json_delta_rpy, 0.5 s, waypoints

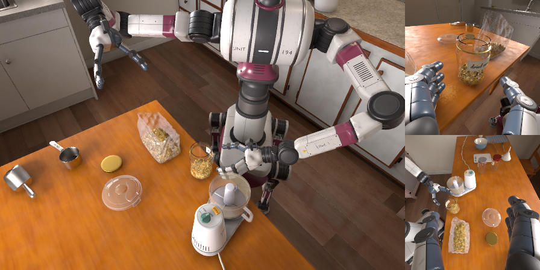R 438 -424 434, 54 53 -65, 72 -69 3, 126, tips 0 -75 145, 23 74 147, 0 74 147, -23 74 147. L 446 -95 88, 1 -94 -34, -100 -2 1, 108, tips 0 64 145, 23 -62 147, 0 -62 147, -23 -62 147. Camera 1103 -59 917, -68 -12 -73, -17 99 -1

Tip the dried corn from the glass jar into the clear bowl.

{"right": {"position": {"x": -0.1, "y": 0.1, "z": 0.0}}, "left": {"position": {"x": 0.9, "y": -7.8, "z": -9.3}, "rotation": {"roll": 0.2, "pitch": 0.0, "yaw": 0.3}, "thumb": {"thumb_x": 0.0, "thumb_y": 0.4, "thumb_z": -0.1}, "index": {"index_x": 0.0, "index_y": -0.6, "index_z": -0.5}, "middle": {"middle_x": 0.0, "middle_y": -0.6, "middle_z": -0.5}, "ring": {"ring_x": 0.0, "ring_y": -0.6, "ring_z": -0.5}}}
